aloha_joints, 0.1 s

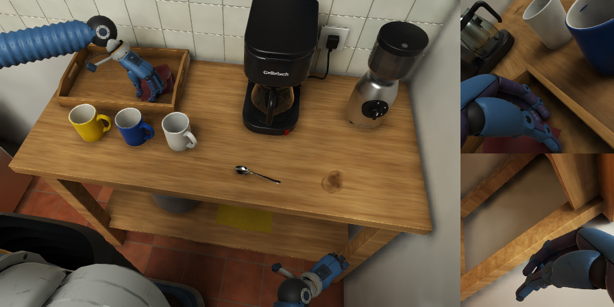R joints -35 12 22 111 -30 -36 54, 319 -635 615, 21 -37 -91, 70 -59 40, 15, tips 15 27 144, 23 56 142, 6 56 142, -11 57 138. L joints 69 32 -84 86 102 -61 -51, 718 41 876, -5 4 -100, 12 99 3, 31, tips 15 -18 144, 23 -64 143, 6 -64 142, -10 -65 137. Torso joints 473. Camera 29 -385 1667, 53 11 -84, 17 -99 -2
[1.209, 0.559, -1.460, 1.496, 1.775, -1.073, -0.894, 0.27, 0.015, -0.018, 0.144, 0.023, -0.064, 0.143, 0.006, -0.064, 0.142, -0.010, -0.065, 0.137, -0.611, 0.207, 0.382, 1.935, -0.529, -0.634, 0.948, 0.13, 0.015, 0.027, 0.144, 0.023, 0.056, 0.142, 0.006, 0.056, 0.142, -0.011, 0.057, 0.138, 0.473]

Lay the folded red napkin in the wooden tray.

[1.206, 0.558, -1.461, 1.492, 1.776, -1.072, -0.899, 0.21, 0.015, -0.022, 0.144, 0.023, -0.059, 0.143, 0.006, -0.061, 0.143, -0.010, -0.061, 0.137, -0.611, 0.207, 0.382, 1.935, -0.528, -0.634, 0.948, 0.13, 0.015, 0.026, 0.144, 0.023, 0.057, 0.142, 0.006, 0.056, 0.142, -0.011, 0.057, 0.138, 0.473]
